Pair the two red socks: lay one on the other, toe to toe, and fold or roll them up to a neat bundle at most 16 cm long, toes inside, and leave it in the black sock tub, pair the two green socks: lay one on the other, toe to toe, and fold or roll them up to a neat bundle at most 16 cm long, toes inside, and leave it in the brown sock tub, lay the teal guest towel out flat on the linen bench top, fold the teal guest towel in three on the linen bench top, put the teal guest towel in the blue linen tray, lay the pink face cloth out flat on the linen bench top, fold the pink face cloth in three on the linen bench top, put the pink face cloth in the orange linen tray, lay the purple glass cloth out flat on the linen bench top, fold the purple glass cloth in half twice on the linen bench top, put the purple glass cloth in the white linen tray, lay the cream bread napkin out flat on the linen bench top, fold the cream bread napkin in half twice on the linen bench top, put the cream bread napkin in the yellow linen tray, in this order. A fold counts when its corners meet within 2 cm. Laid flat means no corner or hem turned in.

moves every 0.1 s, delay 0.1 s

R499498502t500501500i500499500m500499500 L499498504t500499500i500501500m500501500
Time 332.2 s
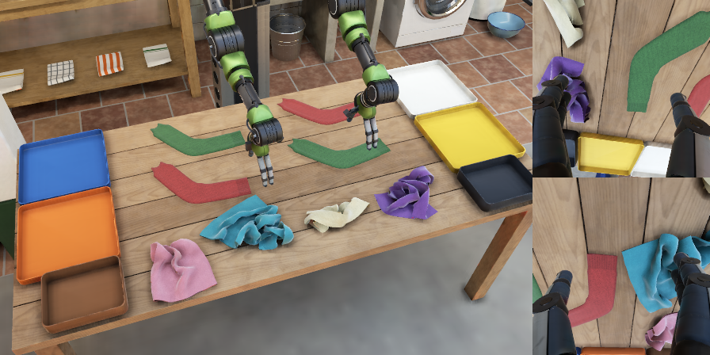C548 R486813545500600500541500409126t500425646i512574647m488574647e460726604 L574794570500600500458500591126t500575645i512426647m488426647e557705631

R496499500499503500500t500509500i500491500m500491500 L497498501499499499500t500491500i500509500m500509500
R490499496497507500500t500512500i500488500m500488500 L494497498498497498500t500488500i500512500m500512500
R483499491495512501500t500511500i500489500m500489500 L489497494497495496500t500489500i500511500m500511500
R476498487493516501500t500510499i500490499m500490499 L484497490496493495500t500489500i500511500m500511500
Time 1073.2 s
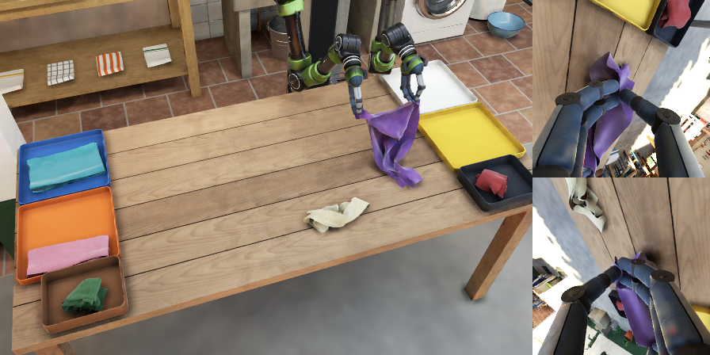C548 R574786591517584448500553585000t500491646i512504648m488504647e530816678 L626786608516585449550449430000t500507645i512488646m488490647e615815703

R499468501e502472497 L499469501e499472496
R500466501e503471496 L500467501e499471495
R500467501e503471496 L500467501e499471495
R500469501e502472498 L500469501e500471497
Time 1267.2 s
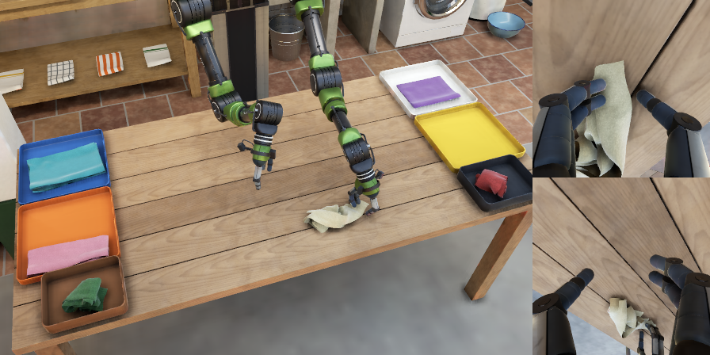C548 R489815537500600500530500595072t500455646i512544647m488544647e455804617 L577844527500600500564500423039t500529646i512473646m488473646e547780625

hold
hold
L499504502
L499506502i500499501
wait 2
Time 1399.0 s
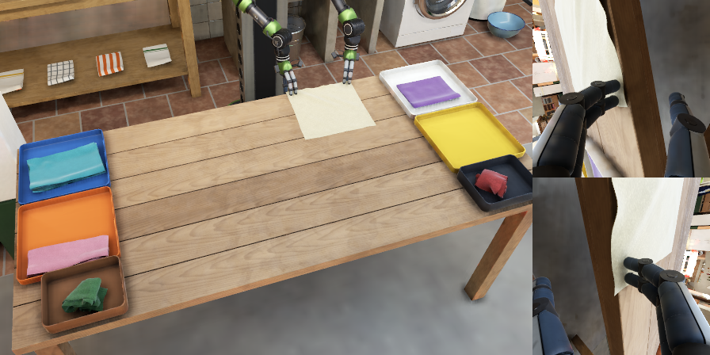C548 R520848693528561426522421443091t500403632i512512647m488511647e452749765 L584847712487561422511579560065t500573647i512490647m488490646e552749804

Lt500491503
Lt500491503
Rt500508505 Lt500491502
Rt500508506 Lt500491502
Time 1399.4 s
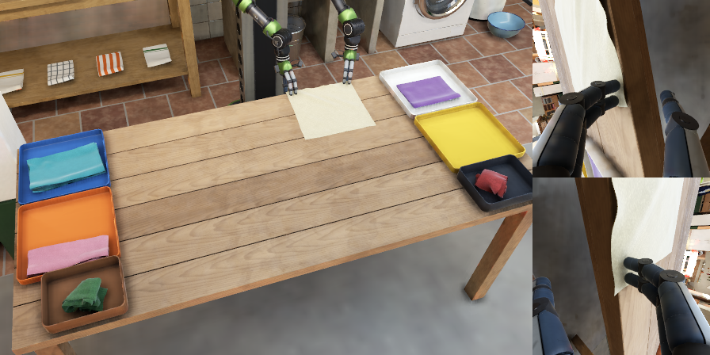C548 R520848693528561426522421443091t500403632i512512647m488511647e452749765 L584847712487561422511579560054t500562651i512490647m488490646e552749804

Rt500508505 Lt500491502
Rt500508505 Lt500491502
Rt500508505 Lt500491501
Rt500508505 Lt500491501
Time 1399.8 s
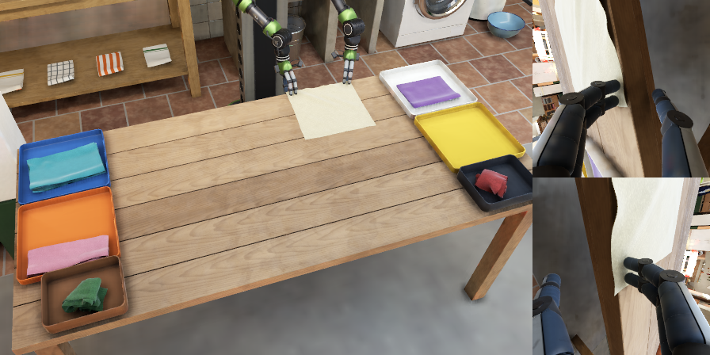C548 R520848693528561426522421443081t500414640i512511647m488511647e452749765 L584847712487561422511579560043t500551654i512490647m488490646e552749804

Rt500508504 Lt500491501
Rt500509504 Lt500491501
Rt500509504 Lt500491500
Rt500509503 Lt500491500
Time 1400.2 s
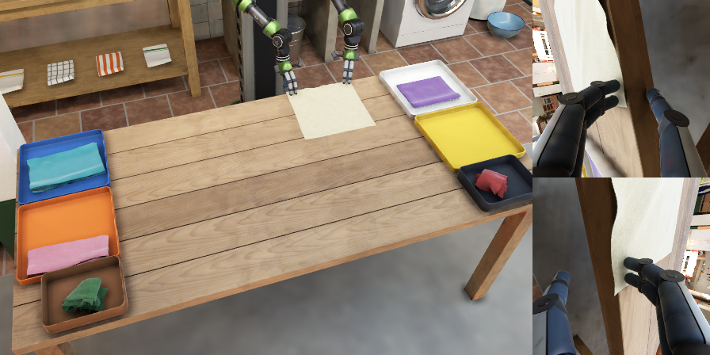C548 R520848693528561426522421443070t500424645i512511647m488511647e452749765 L583848713487562422510579561036t500544655i512490647m488490647e551749805

Rt500509503
Rt500509503
Rt500509503
Rt500509502
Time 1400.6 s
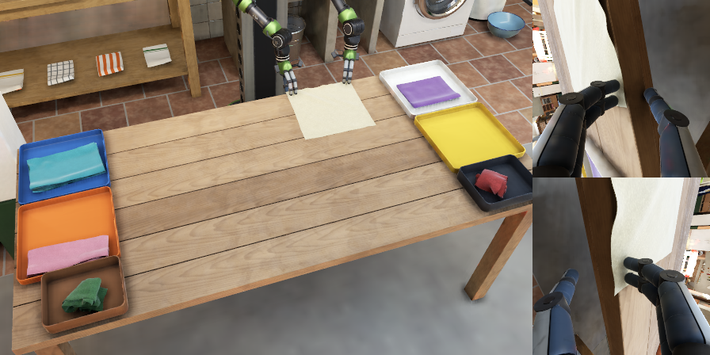C548 R520848693528561426522421443060t500435649i512511647m488511647e452749765 L583848713487562423510579561034t500541654i512490647m488490647e551749805

Rt500509502
Rt500509502
R499500501t500509501 L500499499
R499500502t500509501 L500499500
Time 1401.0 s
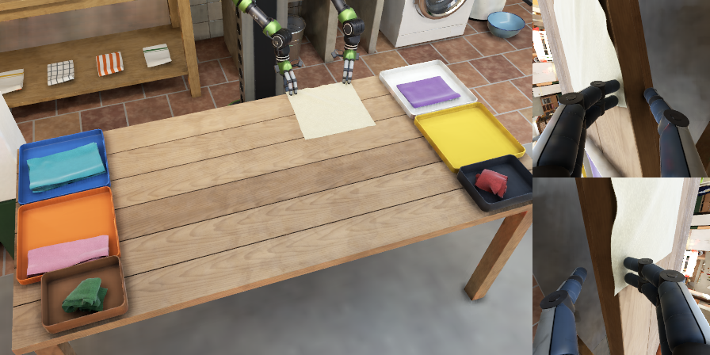C548 R520848693528561426522421443049t500445651i512511647m488511647e452749765 L583848713487562423510579561034t500541654i512490647m488490647e551749805

R498500504t500509501 L499499502
R498500505t500509501 L499499504
R498499506t500509500 L498499505t500496500
R498499506t500509500 L498499506t500496500
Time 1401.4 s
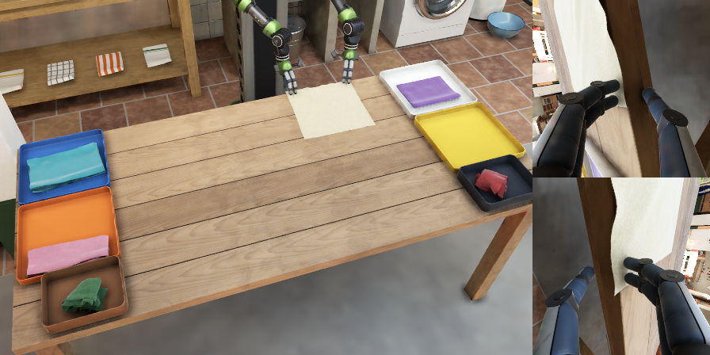C548 R520848694528561426522421443038t500456652i512511647m488511647e451749765 L583848714487562422510579561031t500538654i512490647m488490647e551749805

R498499505t500509500 L497500506t500496500
R499499504t500509500 L498500506t500496500
Rt500509499 L498500504
Rt500509499
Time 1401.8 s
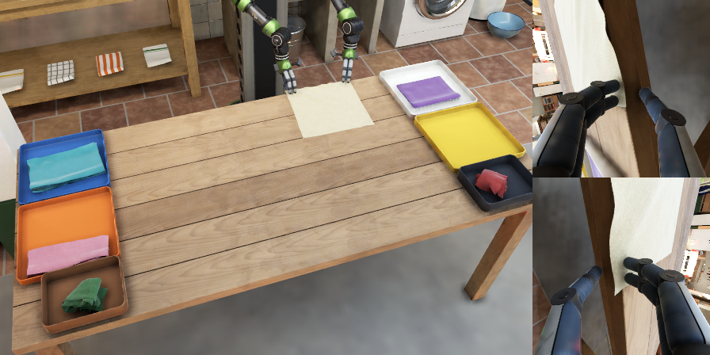C548 R519848696528561426522421443027t500467652i512511647m488511647e450749766 L583848715487561422511579560026t500534654i512490647m488490647e550749806

Rt500509499
R500500501t500509499
Rt500508499
Rt500506499
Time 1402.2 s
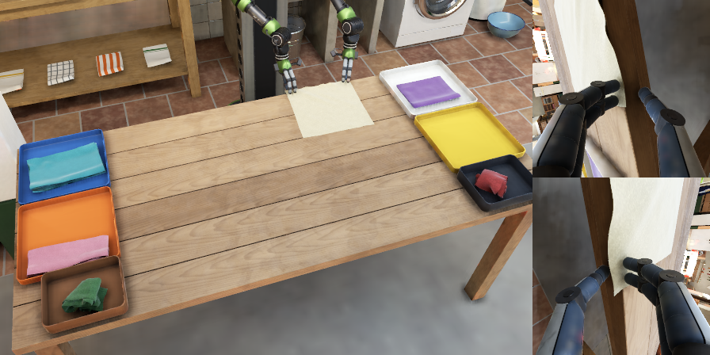C548 R520848696528561426522421443016t500478651i512511647m488511647e450749766 L583848715487561422511579560026t500533654i512490647m488490647e550749807

Rt500504499
Rt500503499
Rt500502499
Rt500502499
Rt500502499
Rt500502499 L499497501
Rt500502499 L499495500
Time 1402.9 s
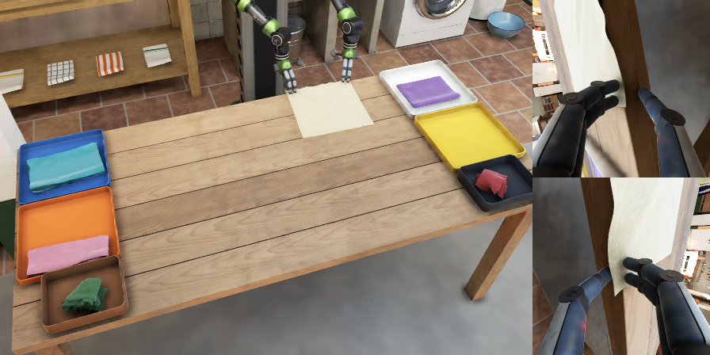C548 R520848696528561426522421443009t500484649i512511647m488511647e450749766 L583848715487561422511579560026t500533654i512490647m488490647e550749807

Rt500502499 L500495498
Rt500502499 L502496495
Rt500502499 L502499495
Rt500502499 L502502495
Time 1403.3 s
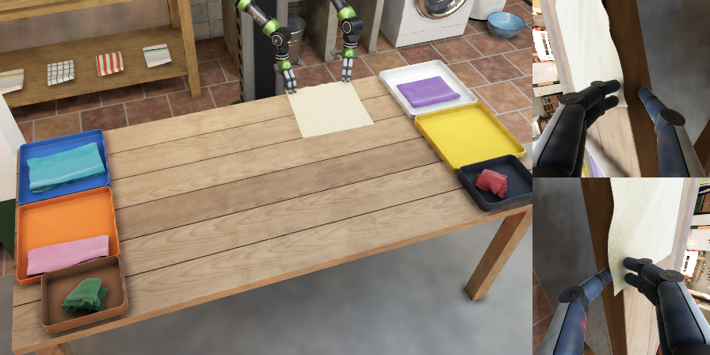C548 R520848696528561426522421443007t500486648i512511647m488511647e450749766 L583846715487561422511579561026t500533654i512490647m488490647e550749807

Rt500501499 L501503497t500498500
Rt500500499 L501503498t500497500
Rt500500499 L500502499t500497500
Rt500502499
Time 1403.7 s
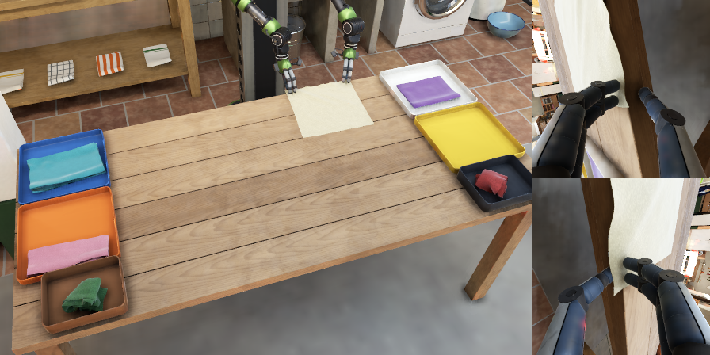C548 R520848696528561426522421443006t500488647i512511647m488511647e450749766 L583847714487562422510579561025t500533654i512490647m488490647e551749806

Rt500502499 L499500501
L499500503
L498500504
L498500505t500498500
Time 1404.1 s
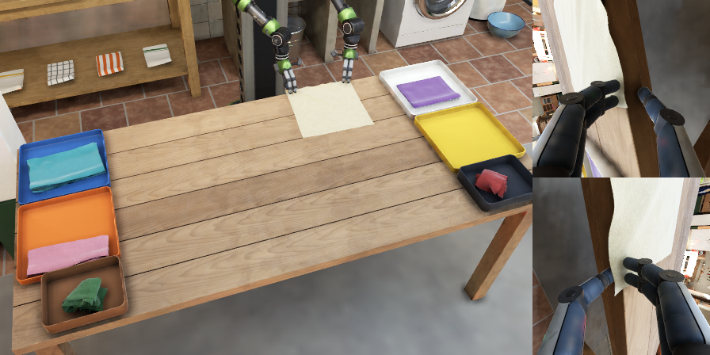C548 R520848696528561426522421443005t500489646i512511647m488511647e450749766 L583848714487562422510579561025t500532654i512490647m488490647e551749806

Lt500496500
hold
L499499502
hold
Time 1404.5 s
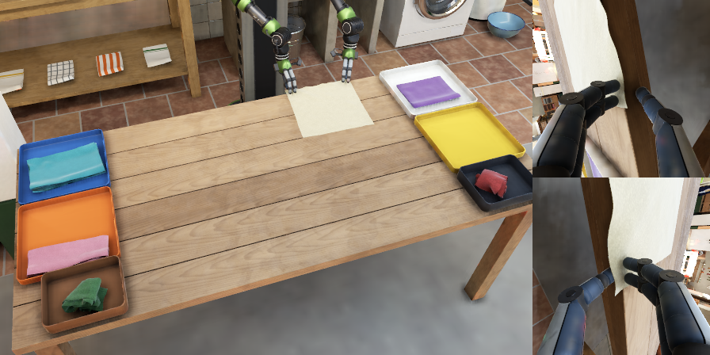C548 R520848696528561426522421443004t500489646i512511647m488510647e450749766 L583848715487561422511579560021t500528654i512490647m488490647e550749807

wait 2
Lt500500499
Lt500501499
Lt500501499
L499500501t500498499
Lt500497499
Lt500496499
Lt500496499
hold
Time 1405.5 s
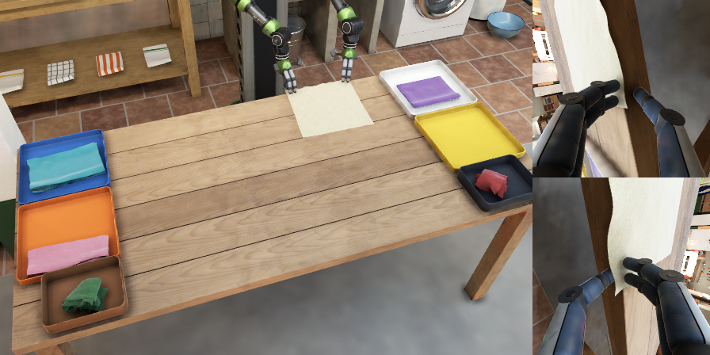C548 R520848696528561426522421443004t500489646i512511647m488510647e450749766 L582848716487561422511579560017t500524652i512490647m488490647e550749807

Lt500497499
Lt500497499
hold
Lt500498499
Lt500498499
Lt500498499
Rt500505500i500495500m500495500 Lt500482495i500505500m500504500
Ri500494500m500494500 Lt500482495i500506500m500505500
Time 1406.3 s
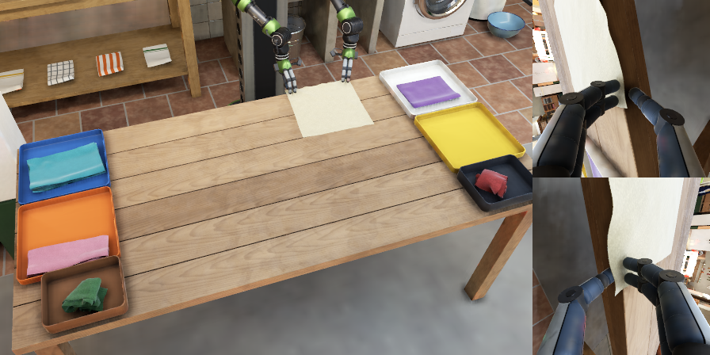C548 R520848696528561426522421443004t500489646i512511647m488510647e450749766 L582848716487561422511579560011t500518650i512490647m488490647e550749807

Rt500501500 L500499500t500488496m500506500
R499500500t500500499i500498499m500492499 Li500508499m500502499
Rm500491498 L501499498t500493497m500504498
R499500500t500504499i500495498m500495498 Lt500490496i500506497m500506497
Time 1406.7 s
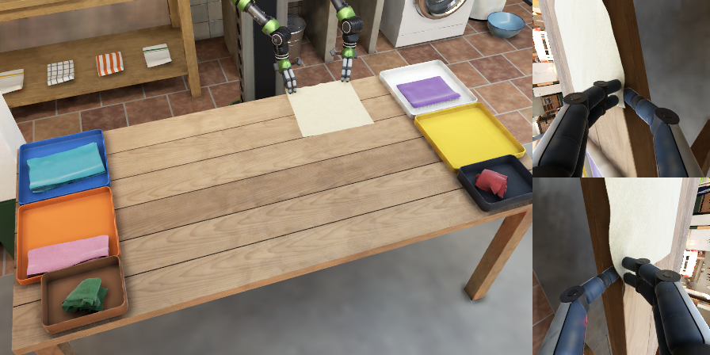C548 R520847696528561426522421443001t500490646i512509648m488508648e450749766 L582847717487562422510579561001t500509648i512492649m488490648e550749807

R499499501t500508497i500493497m500494496 L500499499t500488495i500507496m500507497
R499499501m500493496 L500498499
R499498501t500508497 L500497500
R499498501i500494498 L500497500
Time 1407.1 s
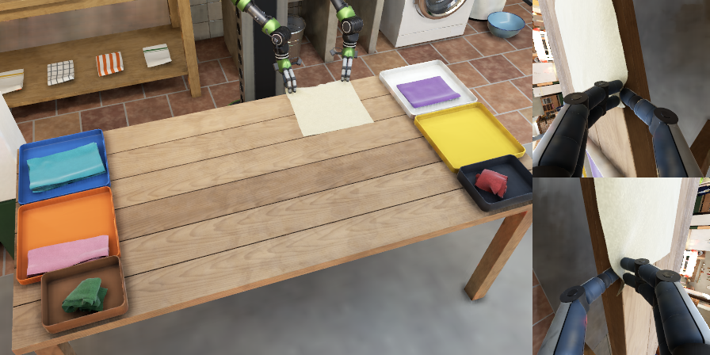C548 R520847696528561426522421443000t500491646i512507647m488507647e449749766 L582847717487562422510579561000t500506647i512494647m488492647e549749808

R499497501 L500496501
hold
hold
Rt500508497i500493498 L499499500
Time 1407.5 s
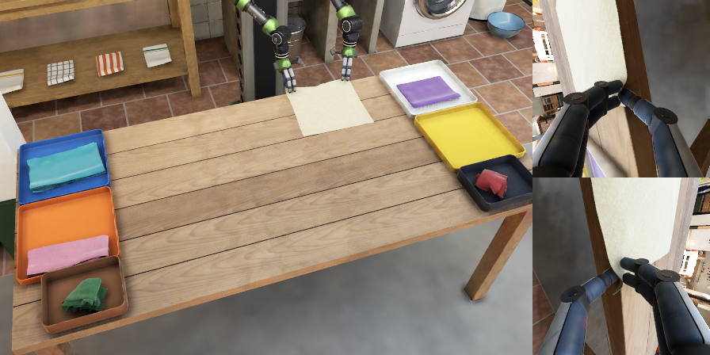C548 R519846696528561426522421443000t500491646i512507647m488507647e449749767 L582846717487561422511579561000t500505646i512494647m488493646e549748809

Rt500509496i500493497m500492497
Ri500492497
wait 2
R499500503 L499499502
R498500505 L498499505
R497499508 L497499508
R496499510 L496499510
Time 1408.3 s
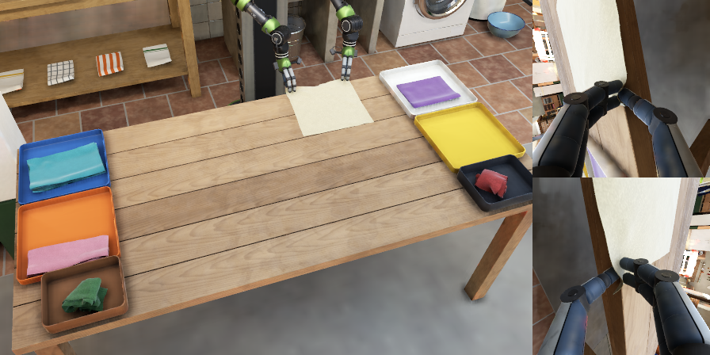C548 R519846697528561426522421443000t500491646i512507647m488507647e448749767 L582846718487561422511579560000t500505646i512494647m488493646e548748809

R496499510 L497499510t500494497i500504498m500503499
R497499509 L497500510
R498499506
Lt500494498i500504499
